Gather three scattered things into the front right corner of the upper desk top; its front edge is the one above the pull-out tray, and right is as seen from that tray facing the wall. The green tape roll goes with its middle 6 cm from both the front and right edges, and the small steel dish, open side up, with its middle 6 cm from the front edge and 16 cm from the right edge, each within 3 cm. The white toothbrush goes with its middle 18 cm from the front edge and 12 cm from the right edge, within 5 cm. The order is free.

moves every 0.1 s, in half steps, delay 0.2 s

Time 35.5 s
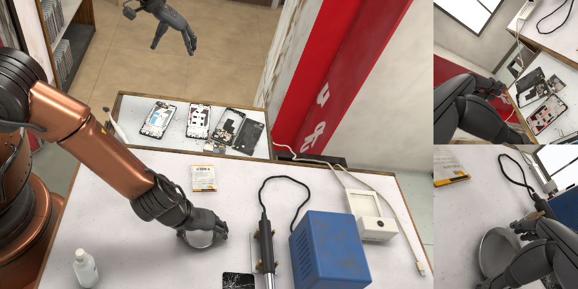C549 R518689341500600500598500519081t513495604i519602598m503606602r488601598e437592341 L491634441500600500400500501081t513510603i518411604m503411605r489410602e405541449

Rt499496499
Ri499495503m500496502r501494503
Rt499503500i499494503m500493502r500494503
Rt498509502i499494503m500493503r500494503
Ri499494503m500493502r500494502
Ri499494503m500493502r500494502
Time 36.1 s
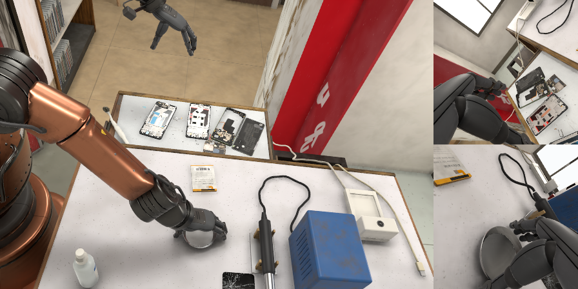C549 R518689341500600500598500520081t511492603i519598600m503601604r489597600e437592341 L491634441500600500400500501081t513510603i518411604m503411605r489410602e405541449

Rt500503501i499494503m500493502r500494502
Rm500493502r500494502
Rt501502500i500499500m500495501r500496501
Rt501504500
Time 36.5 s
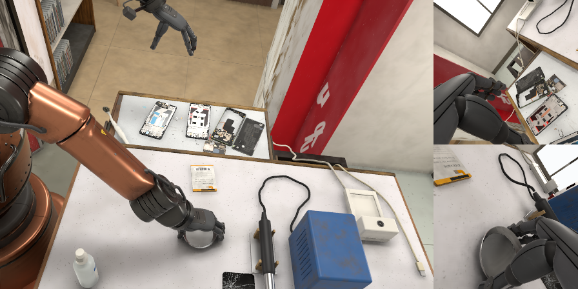C549 R518689341500600500598500520081t509499605i518592603m503593606r489590603e437592341 L491634441500600500400500501081t513510603i518411604m503411605r489410602e405541449

Rt500504500m500497500r500498500
Rt497504500
Rm500498500r500498500
Rt497503500m500498500
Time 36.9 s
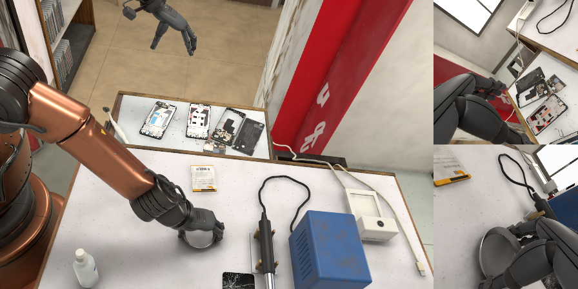C549 R518689341500600500598500520077t510500605i518591603m503588607r489586603e437592341 L491634441500600500400500501081t513510603i518411604m503411605r489410602e406541449

Rr500498500
hold
hold
hold
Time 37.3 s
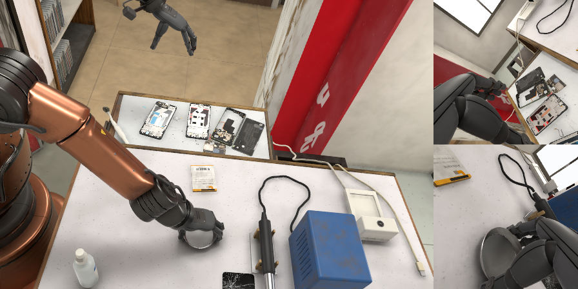C549 R518689341500600500598500520076t506500605i518591603m503587607r489584603e437592341 L491634441500600500400500501081t513510603i518411604m503411605r489410602e405541449

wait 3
R500498500
hold
R498494500
R498490500
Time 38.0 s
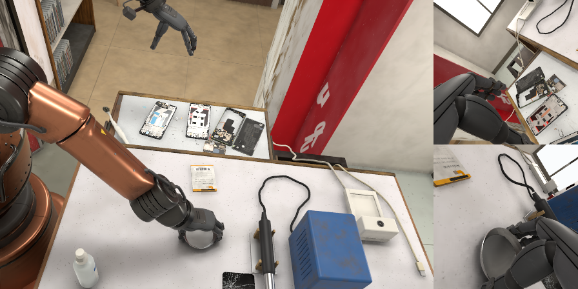C549 R518689341500600500598500520076t506500604i518591603m503586607r489583603e437592341 L491634441500600500400500501081t513510603i518411604m503411605r489410602e405541449

R500490500t501503501i500498501m500499500r500498500
R500490500i500499500r501499500
R500490500t501502500i500501499m500499499
R500490500i500502499r501499499
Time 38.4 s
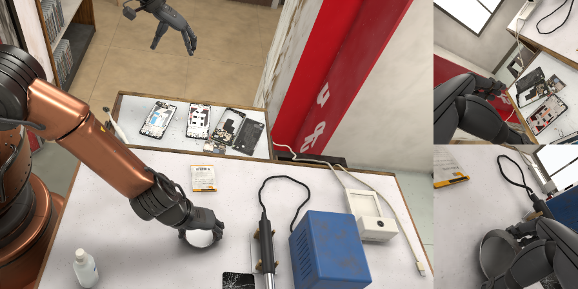C549 R518687341500600500598500520075t507500605i518589604m503586607r489583603e437590342 L491634441500600500400500501081t513510603i518411604m503411605r489410602e405541449

R500492502t501503500i500503499
hold
hold
R498498500
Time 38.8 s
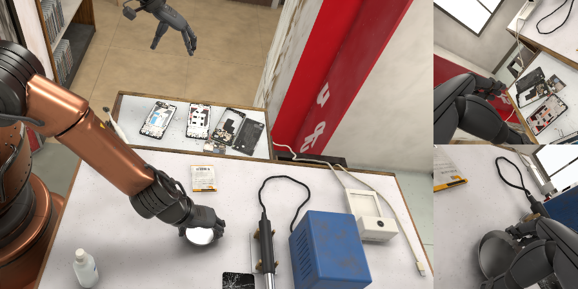C549 R518686341500600500598500520074t508501605i518590604m503586606r490583602e437589342 L491634441500600500400500501081t513510603i518411604m503411605r489410602e405541449

hold
hold
R494500503
R487500509t499502500
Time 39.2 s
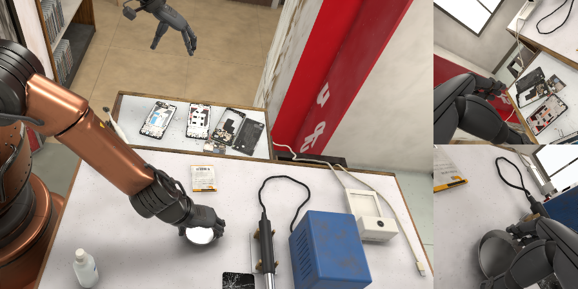C549 R518686341500600500598500520075t508501605i518591603m503586606r490583602e437589342 L491634441500600500400500501081t513510603i518411604m503411605r489410602e405541449

R479498514
R470498515
R460502520500498500500
R453500526e478498393
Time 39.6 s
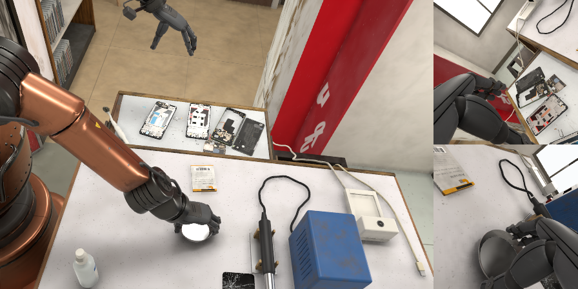C549 R513686344500600500598500520075t508501605i518591603m503586606r490583602e436585337 L491634441500600500400500501081t513510603i518411604m503411605r489410602e406541449

R453494526500498500500e477502411
R457492532502496500500e482502442
R456494534e486502460
R456498536500498500500e489500473
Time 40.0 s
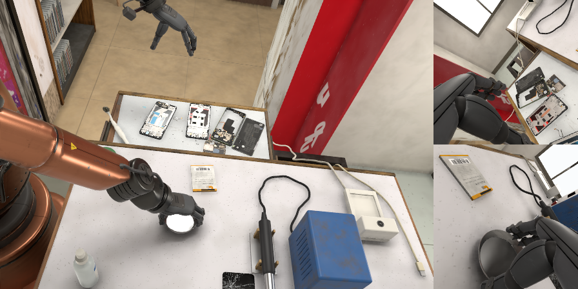C549 R503686350500600500598500521075t507501605i518591603m503586606r490583602e431585318 L491634441500600500400500501081t513510603i518411604m503411605r489410602e405541449

R458498536500498500500
R464496539
R466498543502498500500
R469500547500496500500
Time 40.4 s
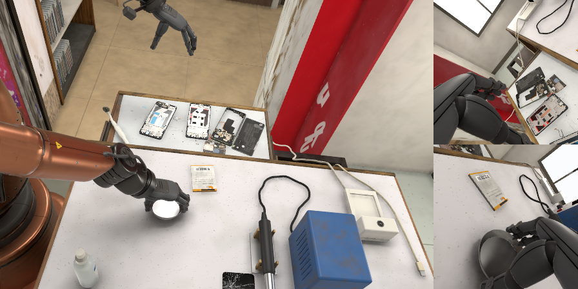C549 R495685358500600500597500523075t507501605i518591603m503586606r490583602e429585314 L491634441500600500400500501081t513510603i518411604m503411605r489410602e406541449

R473502548500496500500
R477502550
R477502550500498500500
R479500548500496500500
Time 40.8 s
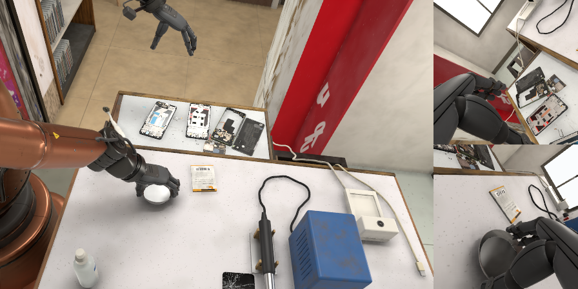C549 R489686368500600500597500525075t507501605i518591603m503586606r490583602e430587315 L491634441500600500400500501081t513510603i518411604m503411605r489410602e406541449

R479500548
R479500550500496500500e511500531
R479500548e511500533
R480500544500498500500e509504527
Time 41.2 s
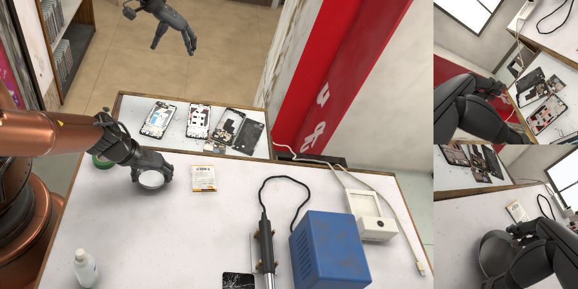C549 R484686379500600500596500527075t507501605i518591603m503586606r490583602e433588321 L491634441500600500400500501081t513510603i518411604m503411605r489410602e406541449

R480502542e508508521
R482504536500498500500
R487506531
R490508523500498500500
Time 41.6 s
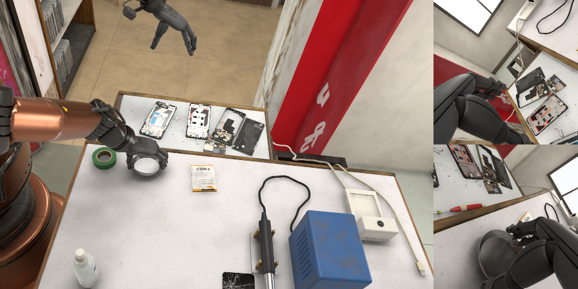C549 R480687388500600500596500529075t507501605i518591603m503586606r490583602e434590326 L491634441500600500400500501081t513510603i518411604m503411605r489410602e406541449

R495510512
R500510504
hold
R500502500
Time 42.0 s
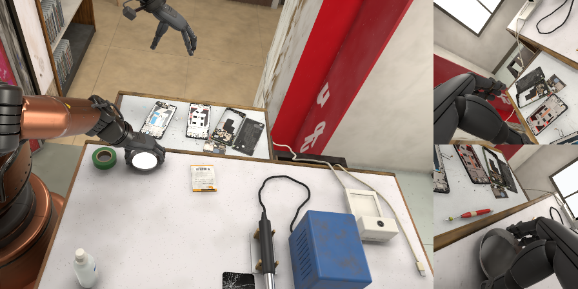C549 R479689392500600500596500529075t507501605i518592603m503586606r490583602e435592328 L491634441500600500400500501081t513510603i518411604m503411605r489410602e405541449

hold
hold
Rt505498501i501503499m500507499r500502500
Rt506501502r499506499
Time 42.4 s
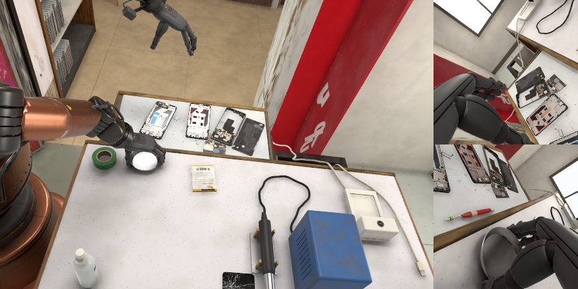C549 R479689392500600500596500530075t507501605i518592603m503585606r490583602e436592328 L491634441500600500400500501081t513510603i518411604m503411605r489410602e405541449

Ri502503499r499506499
Rt503500501i501503499m500507499r499506498
Rt499492498m500507498r500506498
Rt497490497i499503499m500507498r500506498
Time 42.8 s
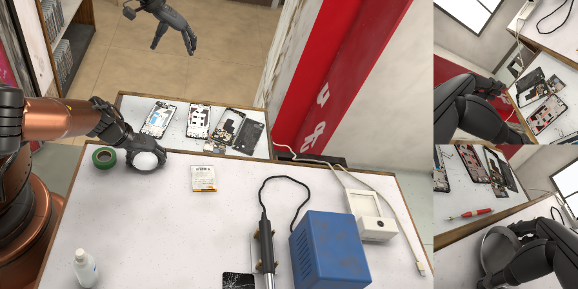C549 R479689392500600500596500530080t513501606i520595602m503593605r489589601e436592328 L491634441500600500400500501081t513510603i518411604m503411605r489410602e405541449

Rt498493498m500507498r500506498
Rt500497499m500506498r499506498
Ri500504498m500505498
Rt501499500i500504498m500504499r500504499
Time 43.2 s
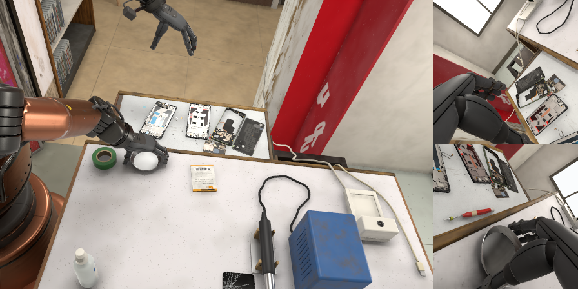C549 R479689392500600500596500530081t511493604i519597601m503602603r489596599e436592328 L491634441500600500400500501081t513510603i518411604m503411605r489410602e405541449

Ri500504498m500503499r500503499
Rt501500500r500503499
R500498500t501500500i500502498m500502499r500503499
R500486500i500502498
R500470500r500502499
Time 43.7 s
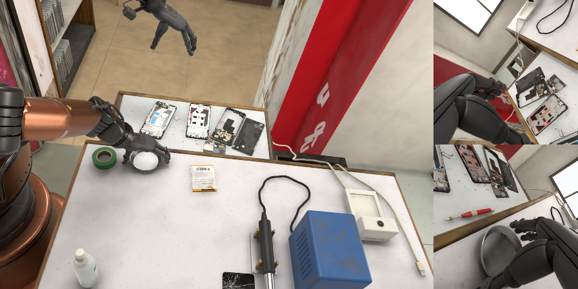C549 R479689391500600500596500529081t513492604i519602598m503606601r488601597e436592328 L491634441500600500400500501081t513510603i518411604m503411605r489410602e405541449

R498454500r500502499
R498440498r500502499
R495428485500502500500
R493418469r500501500
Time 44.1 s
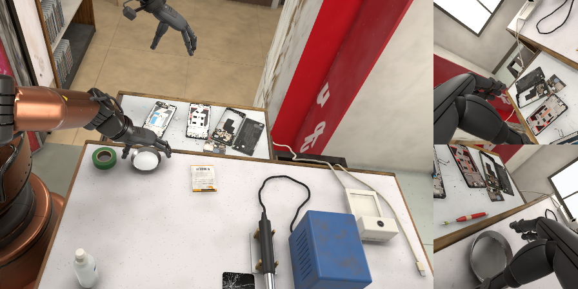C549 R479680391500600500596500530081t513491604i519600599m503608600r488604596e434584327 L491634441500600500400500501081t513510603i518411604m503411605r489410602e405541449

R489424451500504502500
R488432439500508502500
R485438430500508500500
R481438428500508500500
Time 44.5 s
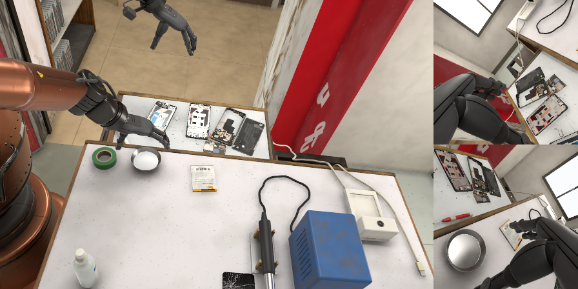C549 R477663381500600500597500526081t513491604i519600599m503608600r488605596e425569320 L491634441500600500400500501081t513510603i518411604m503411605r489410602e406541449

R479442426500508500500
R481444426500508500500
R481444428500508502500
R481446428500508502500
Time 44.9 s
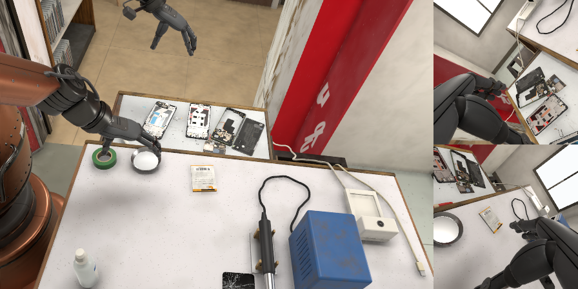C549 R473650365501600500598499520081t513491604i519601599m503608600r488605596e411555311 L491634441500600500400500501081t513510603i518411604m503411605r489410602e406541449

R479452424500508500500
R478458419500508500500
R480462418500506500500
R480466420500506500500
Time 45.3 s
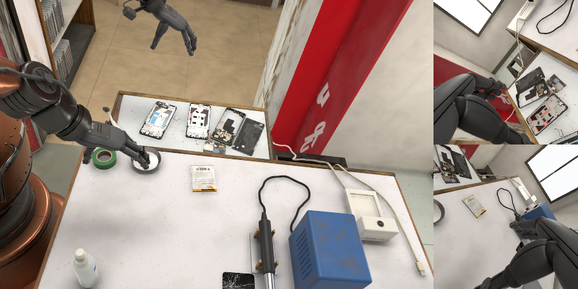C549 R468639348500600500599500514081t513491604i519601599m503608600r488605596e395544308 L491634441500600500400500501081t513510603i518411604m503411605r489410602e406541449

R481468424500506500500
R484472434498506502500
R485476444
R488482455500504500500
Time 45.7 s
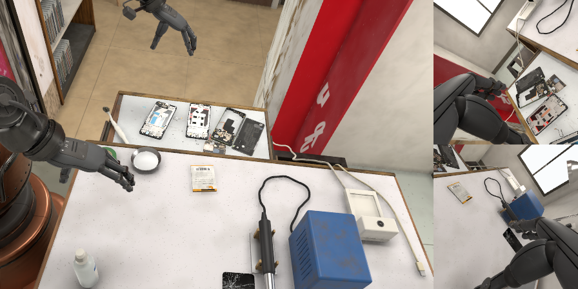C549 R464632332500600500600500509081t513491604i519601599m503608600r488605596e383538309 L491634441500600500400500501081t513510603i518411604m503411605r489410602e405541449

R491488467
R494490477
R497494488
hold
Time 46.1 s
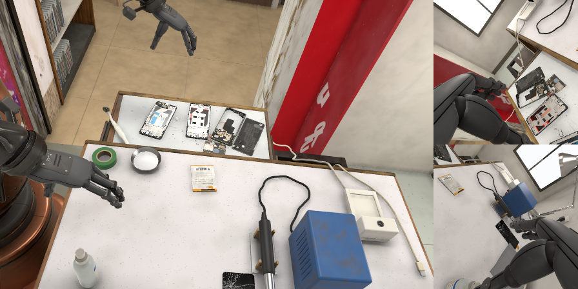C549 R462629324500600500600500508081t513491604i519601599m503608600r488605596e378536308 L491634441500600500400500501081t513510603i518411604m503411605r489410602e405541449

hold
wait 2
Li501500500r500507501
Lm501500500r500532497
Li502500500m502500500r501553476
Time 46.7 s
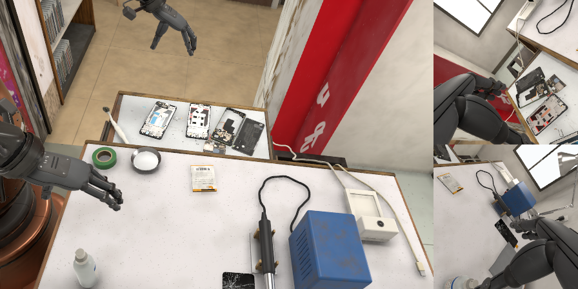C549 R462629323500600500600500508081t513491604i519601598m503608600r488605596e377536308 L491634441500600500400500501081t513510603i518411604m503411605r489410602e405541449

Lr502548460
Lr502526457
Lr501506474
Lr501500489
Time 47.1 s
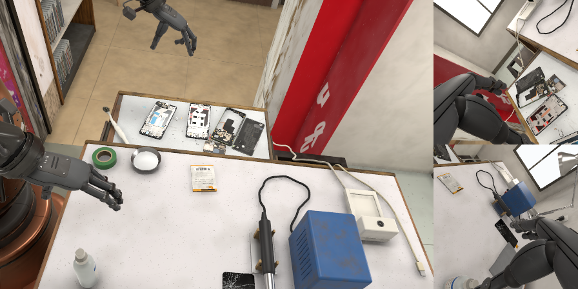C549 R462629323500600500600500508081t513491604i519602598m503608600r488605596e377536308 L491634441500600500400500501081t513510603i520411604m505411605r491465574e405541449

Lr500500496
L496504500500498500500t500489501i500514501m500512500
L490514497500496500500t500488501r500500499
Ri500502498 L480524494500492500500t500488501i500513500m500512500
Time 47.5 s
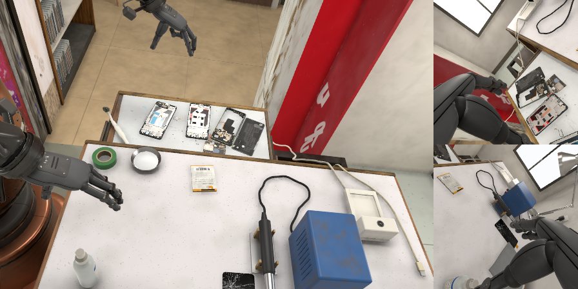C549 R462629323500600500600500508081t513491604i519602598m503608600r488605596e377536308 L491634441500600500400500501081t513510603i520411604m505411605r492466556e406541448

L473534493500486500500t500489500i500510500m500512500
L465542490500482500500t500488500i500510500m500512500
L455550489500480500500t500489500i500505500m500511500
L451554489500478500500t500495500i500505500m500505500
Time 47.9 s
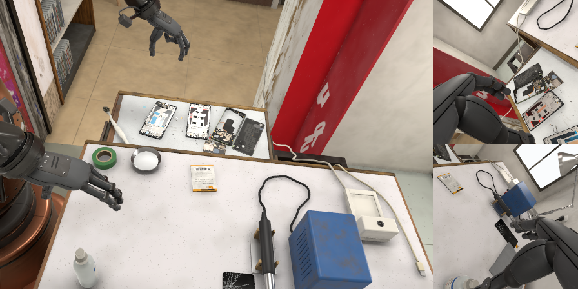C549 R462629323500600500600500508081t513491604i519601598m503608600r488605596e377536308 L486640440500600500400500493055t513495605i520429605m505427605r492466555e407541436

L449558487500476500500t500496500m500503500
L449560487502476500500t500492499i500506499m500504499r500500499
L451560489502476500500t500498500i500501500m500501500r500500501
L451560489500476500500t501489498i500506499m500506498r500500499
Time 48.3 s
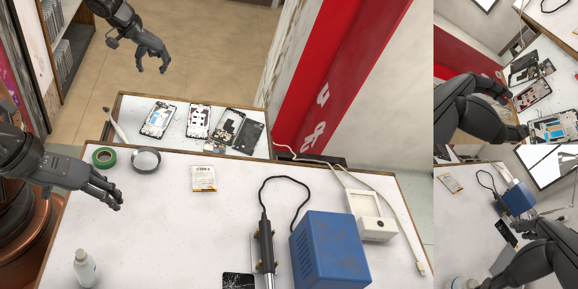C549 R462629323500600500600500508081t513491604i519601599m503608600r488605596e377536308 L476653437500600499403500476040t513487605i520435605m505435605r492466555e410545415

L451560489500478500500t500503500i500498500m500499500r500500501
L451562487500478500500
L455564487500478500500
L461568490500480500500
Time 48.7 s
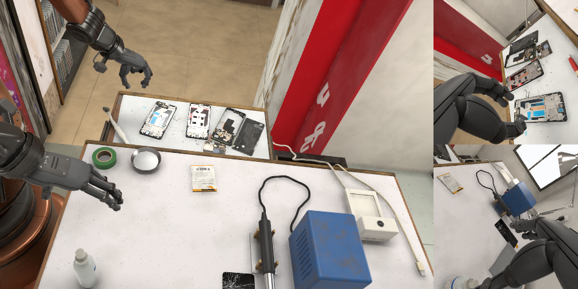C549 R462629323500600500600500508081t513491604i519601599m503608600r488605596e377536308 L465666435500600500409500459031t513481604i520438605m505438604r492466555e413556399

L469570493500484500500e517570449
L474570495500488502500
L484562496500492500500
L490552499500496500500
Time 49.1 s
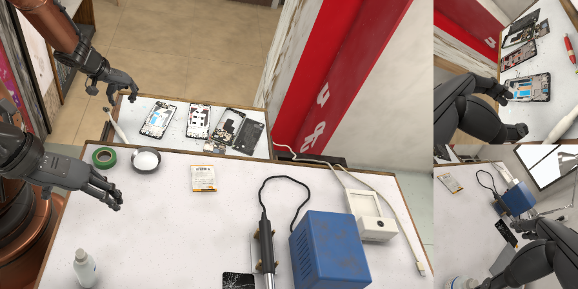C549 R462629323500600500600500508081t513491604i519601598m503608600r488605596e377536308 L457681433500600500415500447038t513486604i520435605m505436605r492466556e417570389

L492544499500498500500
L496536500500498500500
L498526500
L498516500
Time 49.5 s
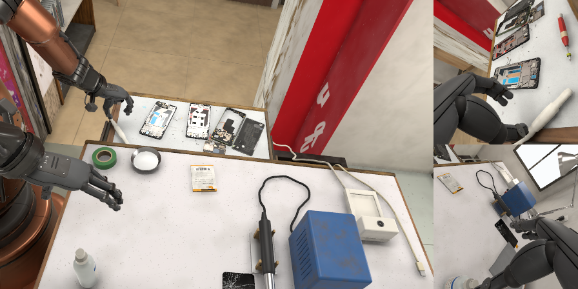C549 R462629323500600500600500508081t513491604i519601598m503608600r488605596e377536308 L455693433500600500417500444038t513486604i520435605m505436605r492466556e420581386

hold
hold
hold
hold
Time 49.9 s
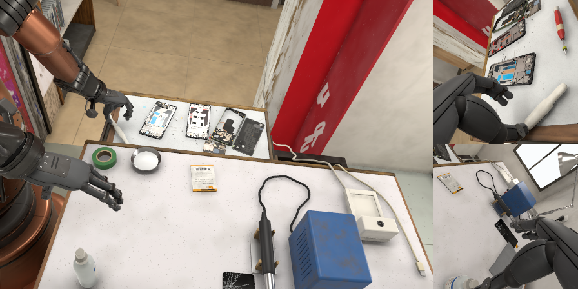C549 R462629323500600500600500508081t513491604i519602598m503608600r488605596e377536308 L455695433500600500417500444038t513486604i520435605m505436605r492466556e421583386

L500504500
L498508500
L498514500
L498520500
L500524500
L500528500
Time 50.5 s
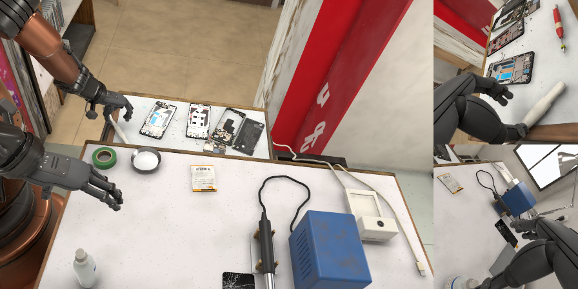C549 R462629323500600500600500508081t513491604i519602598m503608600r488605596e377536308 L454698432500600500417500444038t513486604i520435605m505436605r492466556e422586386

L500526500
L498524500
L498520500e501524494
L498514502e500520496
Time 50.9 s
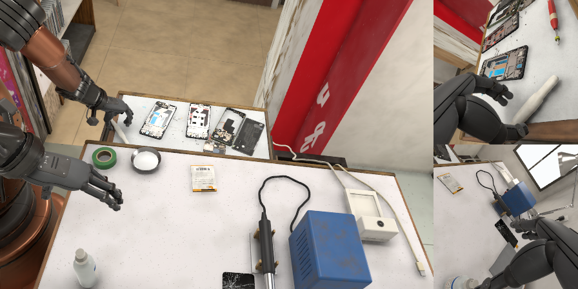C549 R462629323500600500600500508081t513491604i519602598m503608600r488605596e377536308 L455704432500600500417500444038t513486604i520435605m505436605r492466556e423592385

L500510500e499512494
L500508500e500508498
hold
Lm500499501
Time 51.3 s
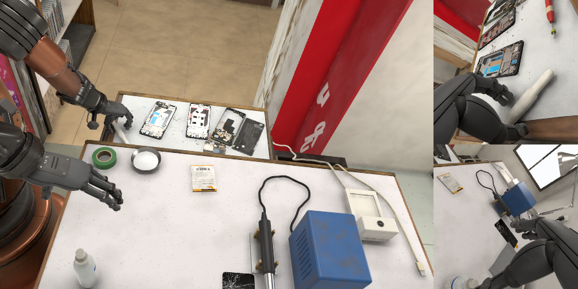C549 R462629323500600500600500508081t513491604i519602598m503608600r488605596e377536308 L454707433500600500417500444038t513486604i520436605m505436605r492466556e423595384

Ri501502498 L500502500i500499501
hold
Lt500495501i500504501m500504501
Lt500495500i500505500
L500504500t500495500i500506500m500505500
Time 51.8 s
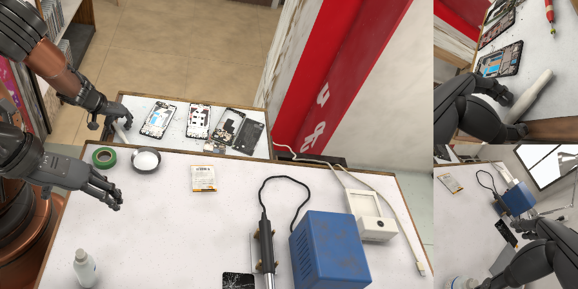C549 R462629323500600500600500508081t513491604i520602598m503608600r488605596e377536308 L454707433500600500417500444037t513486604i520436606m505437605r492466556e423595384

Ri500503498 L498506500t500495500i500507500m500506500
Lt500496500i500506500
Lt500496500i500507500m500506500
Lt500501500i500508499m500506499
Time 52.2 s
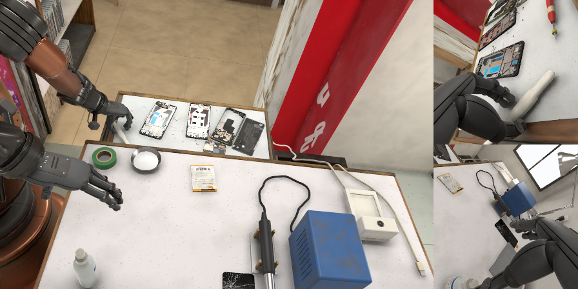C549 R462629323500600500600500508081t513491604i520602598m503608600r488605596e377536308 L455707433501600500417501444027t513480605i520441606m505441606r492466556e423595384

Lt500501500i500509499m500506500
Li500510499m500505500
Li500510499m500505500
Li499511499m500506500
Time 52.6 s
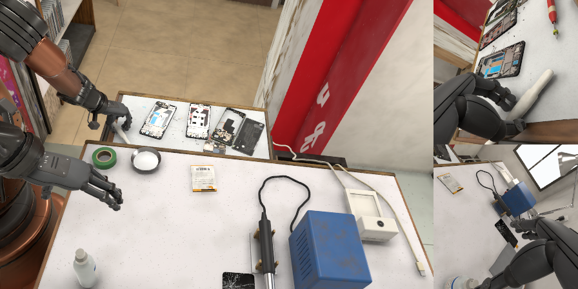C549 R462629323500600500600500508081t513491604i520603598m503608600r488605596e377536308 L455707433501600500417501444023t513480605i521442607m505448606r492466556e423595384

L496508496i499512498m500506500
Li499513498m500505500
Ri500502498 Li499514498m500506500
Lt500496499i499508498m500502499
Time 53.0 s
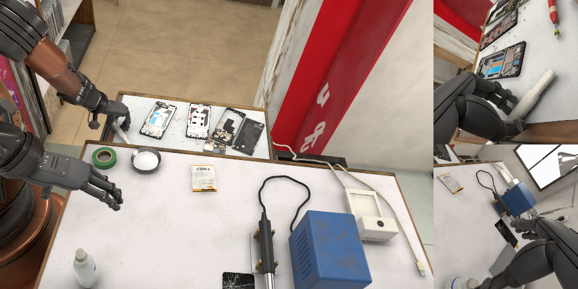C549 R462629323500600500600500508081t513491604i520603597m503608600r488605596e377536308 L455707433501600500417501444018t513481605i521446607m505454606r492466556e423595384

Lt500491498i498508497m500502498r500500499
Lt501486497i497508496m500503497r500500497
Lt500491498i498508497
Ri500503498 L496506498m499506498
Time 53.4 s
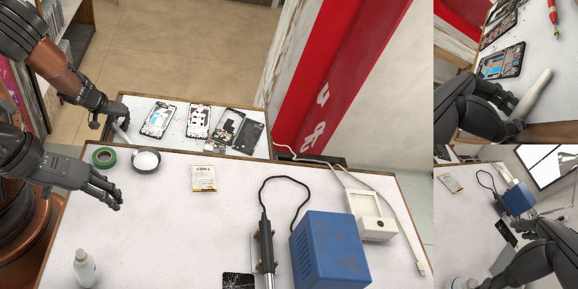C549 R462629323500600500600500508081t513491604i519602598m503608600r488605596e377536308 L455707433501600500417501444013t513478604i521451606m505454605r492466555e423595384

L496502500r500500498
L498500500i499505499r500500498
L500496500m500506497r500500498
L502492500t500491498r500499498
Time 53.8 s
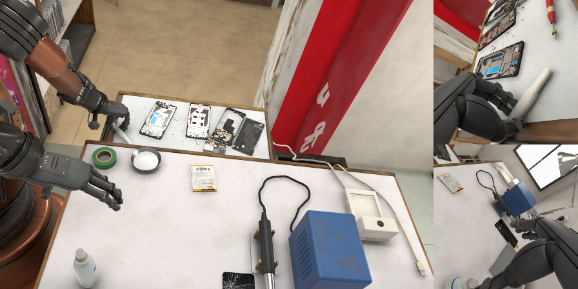C549 R462629323500600500600500508081t513491604i519603597m503608600r488605596e377536308 L455707433500600500417500444012t513478604i520452606m505455606r492466552e423594385

L504490500
L506492501
Ri500502498 L506492499t500492498m500505497r500499499
L506492499t500490498i500503499m499506497r500499498
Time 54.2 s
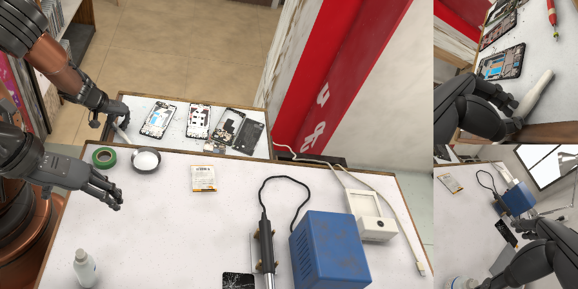C549 R462629323500600500600500508081t513491604i519603597m503608600r488605596e377536308 L456705433500600500417500444009t513476604i520454606m505456605r492465550e423593385

L506494499
L504494500
L502496500r500499498
Ri500503498 L502496500
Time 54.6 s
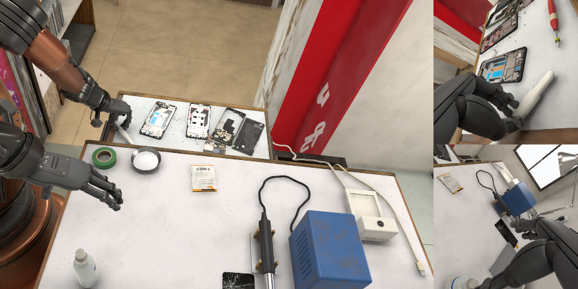C549 R462629323500600500600500508081t513491604i519602598m503608600r488605596e377536308 L457704433500600500417500444008t513475604i520454606m505456605r492464548e423591386

hold
hold
hold
L504498500
L506496501500504500500
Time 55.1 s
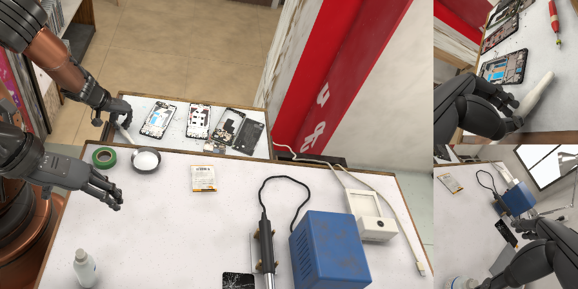C549 R462629323500600500600500508081t513491604i519604597m503608600r488605596e377536308 L457703433500600500417500444008t513475604i521454606m504456605r492463547e423591386

L508494503500506500500
L512492505500508500500
L518490504500510500500
L520490504500512500500t499491498i499502499m500508496
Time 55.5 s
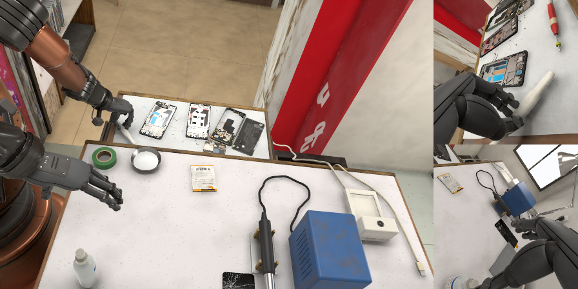C549 R462629323500600500600500508081t513491604i519604597m503608600r488605596e377536308 L459702433500600500415500447008t513475604i521454606m504456605r492463547e424590388

L520490502500514500500
L520490502500516500500
L518490502500516500500
L516492502500516500500
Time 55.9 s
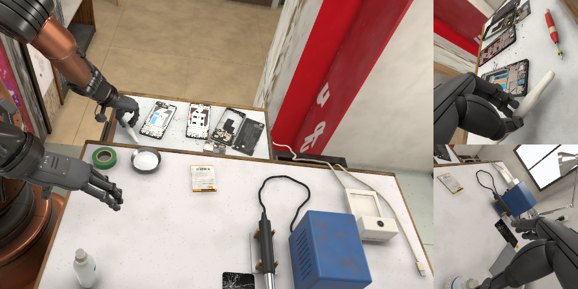C549 R462629323500600500600500508081t513491604i519604597m503608600r488605596e377536308 L463700434500600500411500455008t512475604i520455605m505456606r492463547e426587392

L514494501500514500500
L510496499500512500500
L508496499500510500500
L506496499498508500500
